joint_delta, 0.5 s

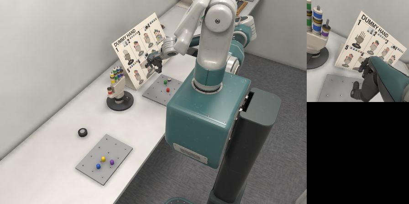R joints -1 86 -24 106 42 -43 64, 465 -456 915, 0 1 -100, 92 -39 0, 17, tips 17 24 106, 17 69 108, 6 44 74, -10 40 66, -22 39 59. Torso joints 776. Base. Camera -84 516 1809, 35 -61 -71, -87 -50 0

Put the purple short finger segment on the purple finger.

R439493474393446594581501t500500500i501501500m500500499r500500500l500500500 B500500500
